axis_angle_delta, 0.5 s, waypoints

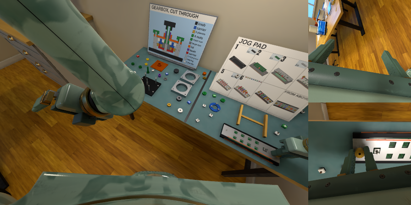R 263 -518 802, 1 1 -100, 27 96 1, 21. L 291 242 1047, 3 85 -53, 20 -52 -83, 110. Base. Camera 158 3 1309, 56 3 -83, 5 -100 0

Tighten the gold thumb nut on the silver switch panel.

right position: 0.0 0.0 0.0; rotation: 0.01 0.00 -1.00 46.4; gripper: 1.4
left position: 0.0 0.0 0.0
base: 0.0 0.0 0.0
